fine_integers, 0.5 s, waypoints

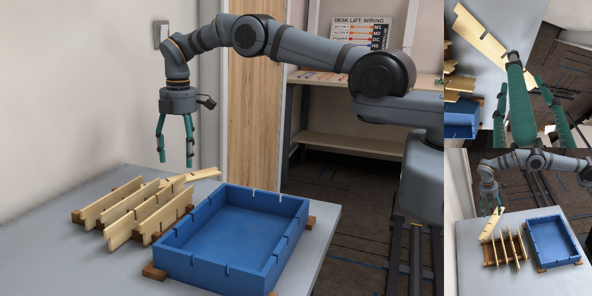R 721 -96 60, 0 0 -100, 85 -53 0, 85. Base. Camera 172 799 447, 40 -86 -32, -90 -43 0
72103,-9603,6012,-27433,-15303,69,8509,0,0,0

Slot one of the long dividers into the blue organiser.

71560,-9858,5012,-27447,-15297,58,8813,0,-51,-1
